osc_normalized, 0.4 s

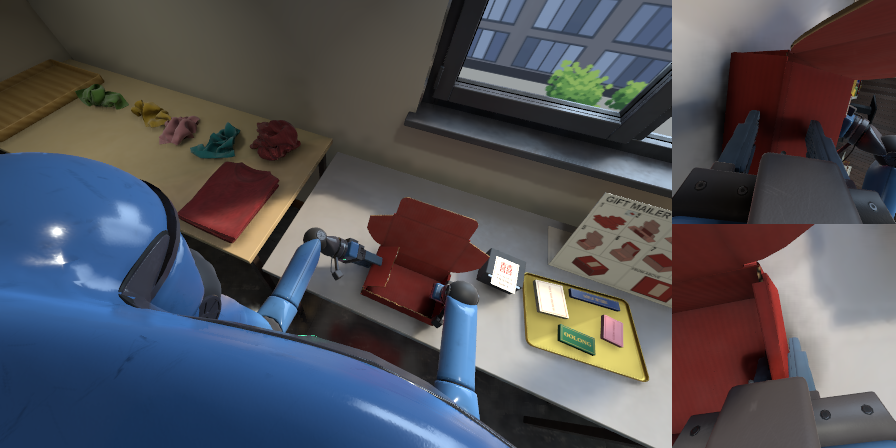R 474 -184 783, 28 -1 -96, 1 -100 1, 13. L 464 70 855, 27 -80 -54, 0 -56 83, 55. Base. Camera 88 31 1662, 48 23 -84, 43 -90 0

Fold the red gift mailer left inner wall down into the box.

[0.000, 0.000, 0.000, 0.000, 0.000, 0.000, 1.00, 0.003, -0.009, -0.004, 0.021, 0.006, 0.001, -0.17, 0.000, 0.000, 0.000]
